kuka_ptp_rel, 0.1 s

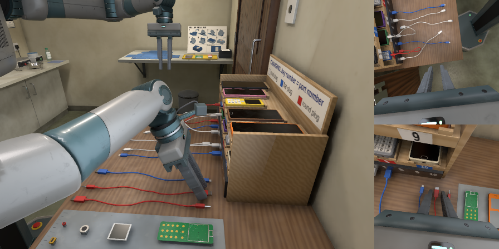R joints 49 47 -66 110 -141 84 -108, 637 -299 17, 41 -11 -91, -26 -97 0, 28. L joints 84 46 -79 100 96 -90 -52, 605 228 209, -5 -20 -98, -96 26 0, 24. Torso joints 757. Camera 524 -717 416, 16 88 -45, 98 -18 0

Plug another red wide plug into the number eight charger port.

R: PTP_REL {A1 -0.09, A2 -0.10, A3 -0.07, A4 -0.26, A5 -0.11, A6 -0.20, A7 -0.05}
L: PTP_REL {A1 -0.01, A2 -0.04, A3 -0.01, A4 -0.07, A5 0.00, A6 -0.01, A7 -0.03}
